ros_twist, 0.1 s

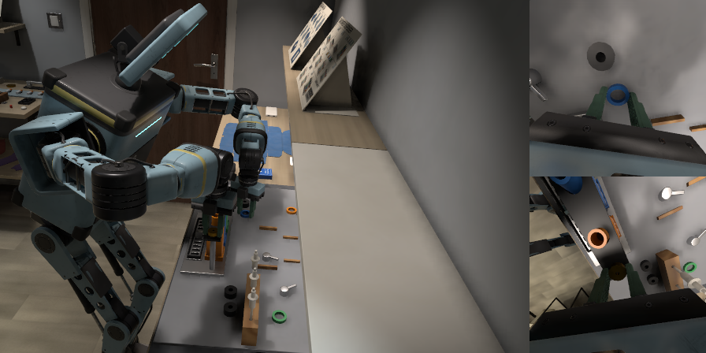R 414 -164 156, 0 0 -100, 100 -1 0, 29. L 432 155 24, 0 -1 -100, 97 -26 0, 37. Base. Camera 692 -1065 831, -15 87 -47, 97 21 8

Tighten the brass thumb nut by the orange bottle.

right_twist: {linear: {x: 0.003, y: -0.005, z: -0.001}, angular: {x: -0.01, y: 0.01, z: -2.06}}
right_gripper: {position: 0.000}
left_twist: {linear: {x: 0.000, y: 0.000, z: 0.000}, angular: {x: 0.00, y: 0.00, z: 0.00}}
left_gripper: {position: 0.027}
cmd_vel: {linear: {x: 0.000, y: 0.000}, angular: {z: 0.00}}
